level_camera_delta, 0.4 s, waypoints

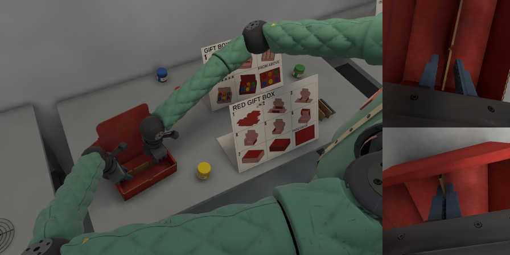R -107 1041 625, 0 100 0, 57 0 -82, 2. L -213 1033 553, 35 91 24, 57 0 -82, 26. Base. Camera 1076, 3 80 61, 100 -4 0

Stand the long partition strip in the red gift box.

R500502500501500501498 L500500500499500501501 B500500500
